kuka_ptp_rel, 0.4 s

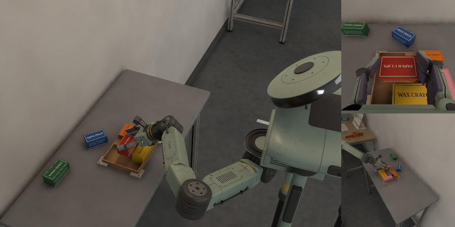R joints -67 107 86 134 127 62 -79, 759 -30 105, 80 -7 -60, -9 -100 0, 76. Torso joints 612. Camera 203 1093 1404, 23 -70 -68, -95 -31 0

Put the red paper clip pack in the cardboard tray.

PTP_REL {A1 0.49, A2 -0.71, A3 1.08, A4 0.02, A5 1.42, A6 0.16, A7 -0.50}
GRIP(66.7)
